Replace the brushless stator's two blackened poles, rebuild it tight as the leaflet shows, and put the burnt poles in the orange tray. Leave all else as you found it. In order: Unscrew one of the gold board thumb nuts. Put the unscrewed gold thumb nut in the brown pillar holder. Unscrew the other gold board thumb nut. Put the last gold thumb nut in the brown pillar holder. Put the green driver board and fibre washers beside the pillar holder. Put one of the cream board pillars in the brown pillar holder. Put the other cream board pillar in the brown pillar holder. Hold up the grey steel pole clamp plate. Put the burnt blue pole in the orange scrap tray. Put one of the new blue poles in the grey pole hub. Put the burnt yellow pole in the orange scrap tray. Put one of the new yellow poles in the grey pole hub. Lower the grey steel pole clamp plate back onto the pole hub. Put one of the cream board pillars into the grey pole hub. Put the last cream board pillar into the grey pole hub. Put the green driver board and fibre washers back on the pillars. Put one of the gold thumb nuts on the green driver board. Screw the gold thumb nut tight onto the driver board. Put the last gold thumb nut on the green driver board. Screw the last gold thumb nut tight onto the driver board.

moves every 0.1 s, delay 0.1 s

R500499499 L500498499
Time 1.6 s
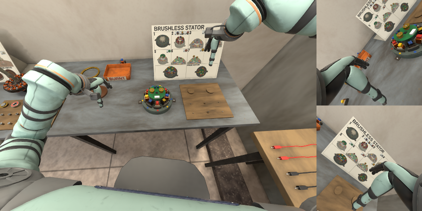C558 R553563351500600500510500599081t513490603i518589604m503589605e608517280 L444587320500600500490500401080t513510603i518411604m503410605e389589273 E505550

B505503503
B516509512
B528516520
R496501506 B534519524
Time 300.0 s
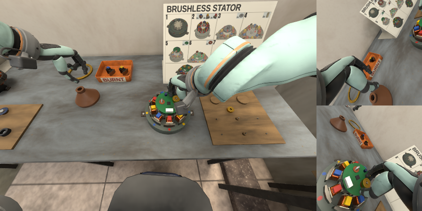C557 R515570303502600500443501582031t513518604i520561605m505561605e599500271 L438556317500600500467500405016t513481604i513441605m506464562e373517247 E503541

R501499500499451501500
R501499500500453501500
R500499500499453501500
R500499500499451501500
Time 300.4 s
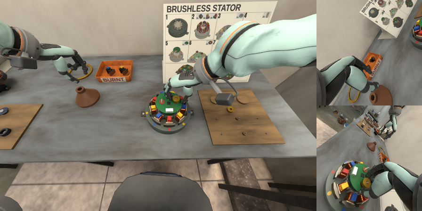C557 R516570303502600501403501522031t513518604i520561605m505561605e605514274 L438556317500600500468500405016t513481604i513441605m506464562e373517247 E503541

R500499499498450501500
R499499498498450501500
R499499498499457501500e475514521
R499498498499467500500
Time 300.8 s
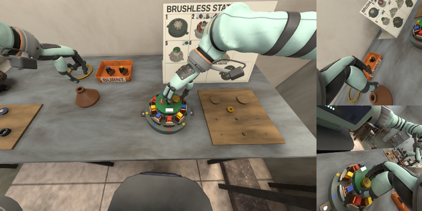C557 R515570303500600501413500450031t513518604i520561605m505561605e597524284 L438556317500600500468500405016t513481604i513441605m506464562e373517247 E503541

R499498497499472499500e478527518
R499499497499475499500e476561521
R501500500500485500500e481555514
R502500501500495500500
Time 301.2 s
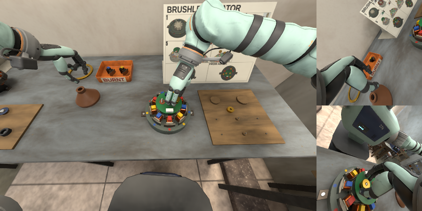C557 R515570303500600500440500420031t513518604i520561605m505561605e589542291 L438556317500600500468500405016t513481604i513441605m506464562e374517247 E503541

R501499499
hold
Rt500502500i500499500m500497500
Rt500505500i500496500m500495500
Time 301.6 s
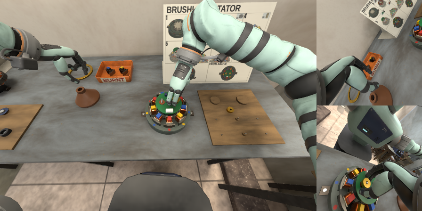C557 R515570303500600500442500419031t513518604i520561605m505561605e589542291 L438556317500600500468500405016t513481604i513441605m506464562e373517247 E503541

R501499499500501500500m500495500
Rt500505500i500496500m500495500
R501498498500501500500t500502500i500496500m500494500
R501498498500502500500t500499500m500499500
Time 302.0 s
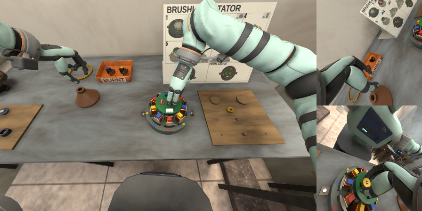C557 R515570303500600500441500419023t513521605i520557605m505556606e589542291 L438556317500600500468500405016t513481604i513441605m506464562e373517247 E503541

R501498499500503500500i500496500m500500499
R501499499500505500500t500502500i500501500m500497499
R501499499500509501500t501509498i500498499m500494498
R501499499500524501500t501514497i499495499m500492498
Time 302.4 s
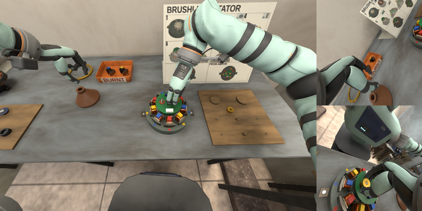C557 R515570303500600500436500424022t512520605i520555605m506555606e591543290 L438556317500600500468500405016t513481604i513441605m506464562e374517247 E503541

R501499499500540500500m499492497
R502498499500547500500t502514496i499495499m499492497
R502498499500549500500t502515496i499494498m499491497
R501499499500549501500t503516495i499493497m500490496
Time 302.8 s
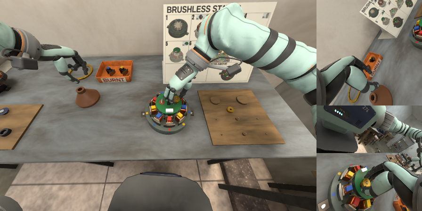C557 R515570303501600500407501464019t512523604i520554605m505554606e600543285 L438556317500600500467500405016t513481604i513441605m506464562e373517247 E503541

R501499499501549501500
R501498498500549500500i499493498e511479490
R501498498500549500500
R500498498500549501500
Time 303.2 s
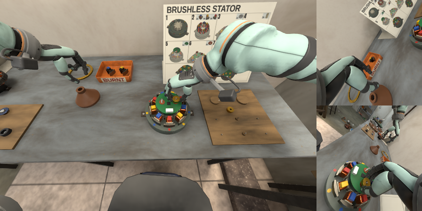C557 R515570303501600499411501546018t512524604i520555605m505554606e607531278 L438556317500600500468500405016t513481604i513441605m506464562e373517247 E503541

R500498498501549501500
R500498498501549500500
R500498498500550500500
R500498498500550499500
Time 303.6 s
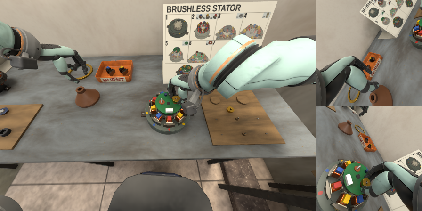C557 R515570303500600499466500594018t512524604i520555605m505554606e596517282 L438556317500600500468500405016t513481604i513441605m506464562e373517247 E503541

R500498498500549499500
R500498498501549499500
R500498498500549499500e442457491
R499499497499549498500e430443471
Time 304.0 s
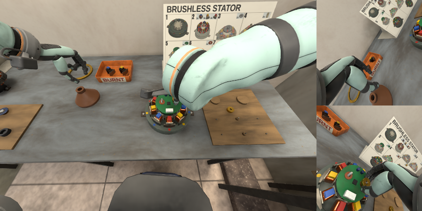C557 R515570303499600499539501592018t512524604i520555605m505554606e573497282 L438556317500600500468500405016t513481604i513441605m506464562e373517247 E503541

R500499497500550498500e418439453
R501497498501550499500e419459451
R501497499502547500500t501514496i498491497e430482461
R500497500502531500500e456496479
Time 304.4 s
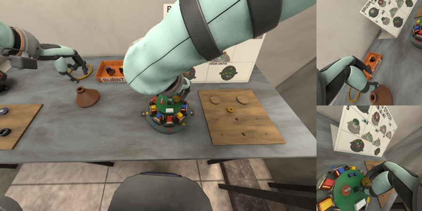C557 R516570303500600499591500541018t514524604i521556605m506554605e541479263 L438556317500600500468500405016t513481604i513441605m506464562e374517247 E503541

hold
hold
R501498499500500500500
Rt501512497i499494499m500492497
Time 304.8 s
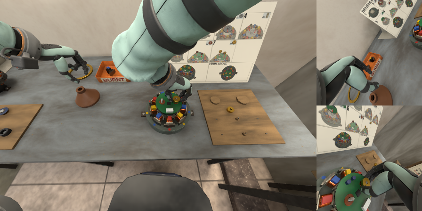C557 R515570303500600500597500523018t513523604i520555605m505554606e536479261 L438556317500600500468500405016t513481604i513441605m506464562e374517247 E503541

Rt500505499i500498500m500497499
R501498499500499500500t500499500i500501500m500501500
R501498499500497500500t500499500m500501500
R500498499500494500500t500498500i500502500m500502500
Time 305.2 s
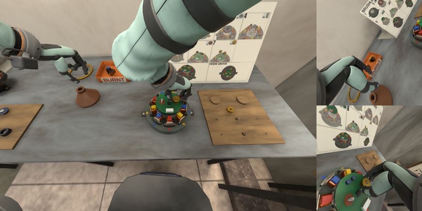C557 R515570303500600500597500524021t513522604i520556605m505555606e537479261 L438556317500600500468500405016t513481604i513441605m506464562e374517248 E503541

R501499498500478500500t500498500i500502500m500502500e520500508
R501499499500460500500t500496500i500504500m500504500
R501498499500452501500t500497500e543499510
R501498499500451501500i500502500m500504500
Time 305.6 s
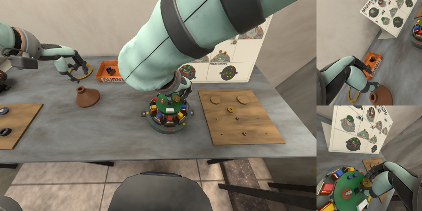C557 R515570303501600500578500563027t513520604i520559605m505558606e550477264 L438556317500600500467500405016t513481604i513441605m506464562e374517247 E503541

R501499498500451500500m500502499e560516521
R501499498500451500500
R502499500500451501500
R502499499500451501500
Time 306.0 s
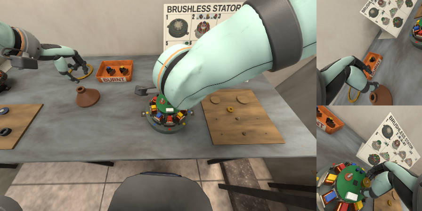C557 R515569303501600500523500597030t513518604i520560605m505561605e570483269 L438556317500600500467500405016t513481604i513441605m506464562e374517248 E503541

R502499499500451501500
R501499499500450501500
R502500499500450501500
R502500500499451501500
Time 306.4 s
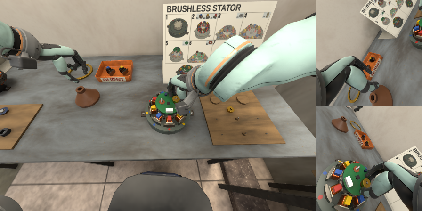C557 R515570303501600500441501581030t513518604i520560605m505561605e599501271 L438556317500600500467500405016t513481604i513441605m506464562e373517247 E503541

R501499500499452501500
R500498500500453501500
R500499500500452501500
R500499499499451501500
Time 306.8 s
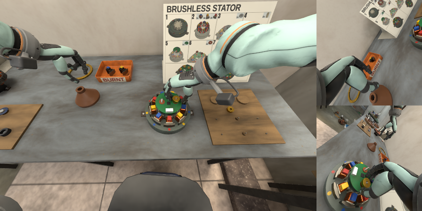C557 R515569303501600501402501521030t513518604i520560605m505561605e605514274 L438556317500600500468500405016t513481604i513441605m506464562e373517247 E503541

R500499499498450500500
R499499499498450500500
R499499498499458501500e474516522
R499499498499467500500
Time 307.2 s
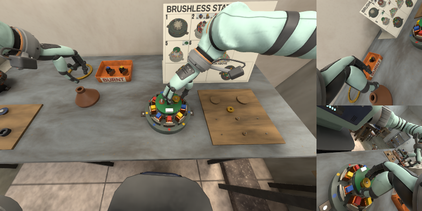C557 R515570303500600501410501456030t513518604i520560605m505561605e599523282 L438556317500600500468500405016t513481604i513441605m506464562e373517247 E503541

R499498497499471499500e477531519
R500498497499475500500e477562520
R501500500499487500500e484550512
hold
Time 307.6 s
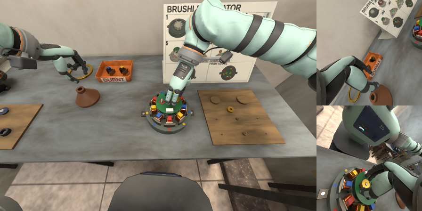C557 R515569303500600500439500421030t513518604i520560605m505561605e591537290 L438556317500600500468500405016t513481604i513441605m506464562e374517247 E503541

hold
hold
hold
Rt500501500
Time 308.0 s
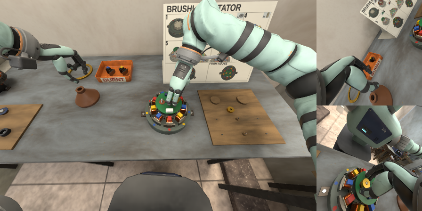C557 R515570303500600500441500419030t513518604i520560605m505561605e589542291 L438556317500600500468500405016t513481604i513441605m506464562e373517247 E503541

Rt500505500i500495500m500495500
hold
Rt500505500i500495500m500495500
R501499498500501500500t500499500i500495500m500495500
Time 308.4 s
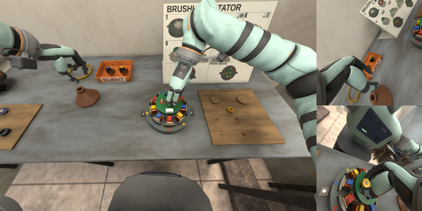C557 R515570303500600500441500419024t513521605i520556605m505557605e589542291 L438556317500600500468500405016t513481604i513441605m506464562e373517247 E503541

R501499498500502500500i500495500m500495500
R501498499500503500500i500495500m500497500
R501498499501505500500t501506499i499499499m500499499
R501499500501511500500t501512498i499496499m500496498
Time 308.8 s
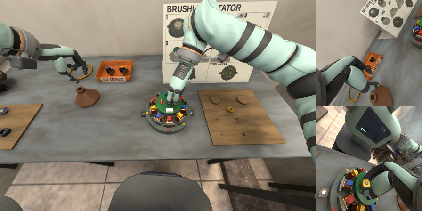C557 R515569303500600499439500421022t512519605i521553606m506554606e589542291 L438556317500600500468500405016t513481604i513441605m506464562e374517247 E503541

R501499500500528500500t501518496i498494498m499493497
R501499499500545501500t501517495i499492497
R502499499500553501500t502517495i498490497m499491497
R501499499500554501500
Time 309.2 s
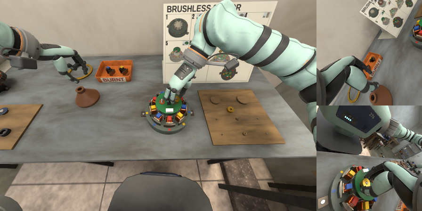C557 R515570303501600500408501462018t512523604i520553605m505554605e601541284 L438556317500600500467500405016t513481604i513441605m506464562e373517247 E503541

R501499499500554500500t503515496
R501499499500554500500
R501499499501554501500e504475493
R501499498501554501500
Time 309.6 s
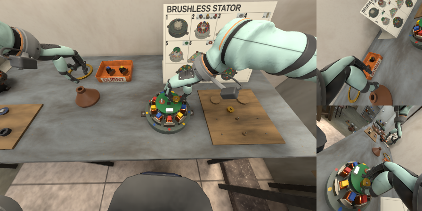C557 R515570303501600500409501542018t512523604i520553606m505554605e608531278 L438556317500600500467500405016t513481604i513441605m506464562e374517247 E503541

R501499498500555500500
R501499499500555500500
R501499498500554500500
R501499498501554499500
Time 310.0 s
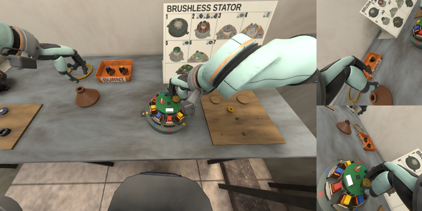C557 R515570303499600499470501596018t512523604i520553606m504554605e595515282 L438556317500600500468500405016t513481604i513441605m506464562e373517247 E503541

R501499498500555498500
R501499498500555498500
R500500497500554498500e428443477
R501500497500554498500e414435455
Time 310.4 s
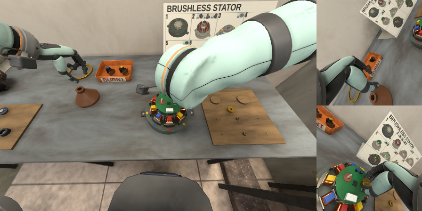C557 R515570303499600499550501586018t512524604i520554606m504554605e567492278 L438556317500600500468500405016t513481604i513441605m506464562e374517247 E503541

R502499498500555498500e410452448
R501497499501552499500e422478457
R501497499502532500500t500515496i498488496
R501498499501511500500e484500493
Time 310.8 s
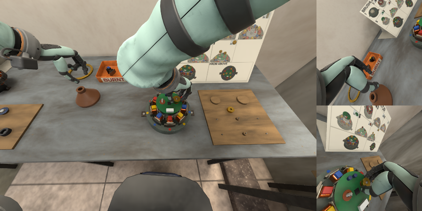C557 R516570303500600499596500528018t512524604i521554606m505555606e539479262 L438556317500600500468500405016t513481604i513441605m506464562e374517248 E503541

hold
hold
Rt503512497i498493498m500494498
R501498498500499500500t501504499i499498499m500498499
